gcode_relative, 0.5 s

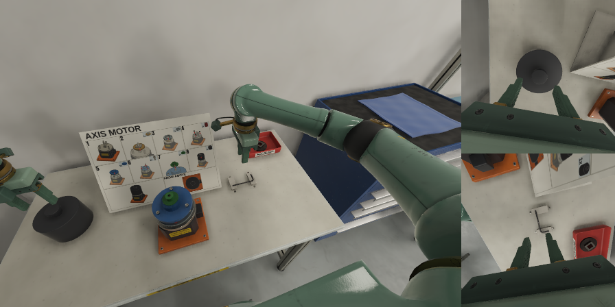R 511 -195 179, 0 0 -100, 100 -3 0, 30. L 536 424 157, 0 0 -100, -3 -100 0, 62. Base. Camera 120 -24 628, 66 -21 -72, -31 -95 0

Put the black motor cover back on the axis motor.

T2 G91 G1 X1.5 Y0.1 Z-14.4
